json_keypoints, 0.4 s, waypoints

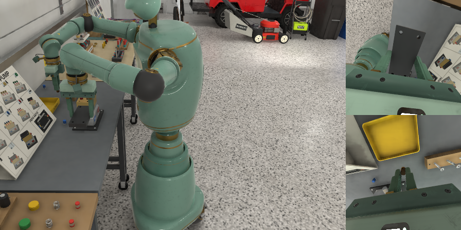R 528 -131 968, -1 0 -100, -22 -98 0, 13. L 398 320 1053, 0 0 -100, 98 -21 0, 58. Base. Camera 331 1276 1567, -24 -84 -49, -97 25 4
{"right": {"points": [528.3, -131.1, 1088.4, 531.2, -114.8, 968.4, 524.1, -146.6, 968.4]}, "left": {"points": [397.7, 320.0, 1172.9, 436.1, 311.8, 1053.0, 359.9, 328.0, 1052.8]}, "base": [0.0, 0.0, 0.000]}

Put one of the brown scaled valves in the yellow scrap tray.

{"right": {"points": [573.0, -166.2, 1049.5, 575.3, -156.2, 929.5, 570.9, -175.7, 929.4]}, "left": {"points": [397.4, 319.8, 1173.6, 423.6, 314.3, 1053.7, 372.1, 325.2, 1053.6]}, "base": [-0.1, -0.1, 0.000]}
